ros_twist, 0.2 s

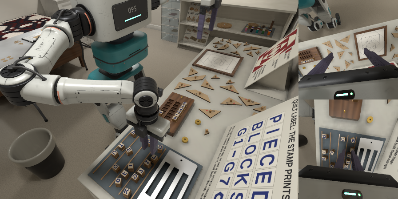R 469 -301 859, -1 1 -100, 100 9 -1, 24. L 339 340 1037, 0 0 -100, 0 100 0, 128. Base. Camera 691 -540 1387, -49 56 -67, 77 63 -4

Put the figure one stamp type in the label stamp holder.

right_twist: {linear: {x: 0.038, y: -0.089, z: -0.019}, angular: {x: 0.01, y: -0.02, z: -0.04}}
right_gripper: {position: 0.024}
left_twist: {linear: {x: 0.000, y: 0.000, z: 0.000}, angular: {x: 0.00, y: 0.00, z: 0.00}}
left_gripper: {position: 0.128}
cmd_vel: {linear: {x: 0.000, y: 0.000}, angular: {z: 0.00}}
